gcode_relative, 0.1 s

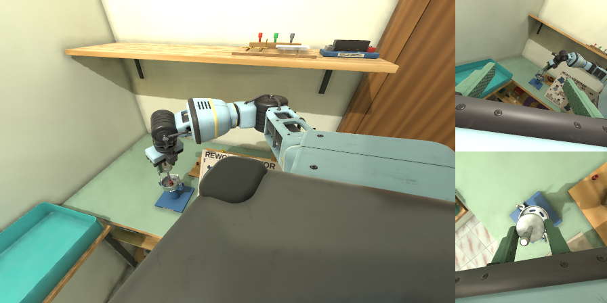R 504 -354 203, 33 -7 -94, -21 -98 0, 43. L 274 349 470, 62 -78 -7, -75 -62 21, 110. Base. Head -61 39. Camera 86 -75 631, 38 -68 -63, -87 -49 0

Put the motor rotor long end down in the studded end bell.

T1 G91 G1 X0.1 Y-0.2 Z-1.7 A0.0 B0.0 C0.0 S33.2
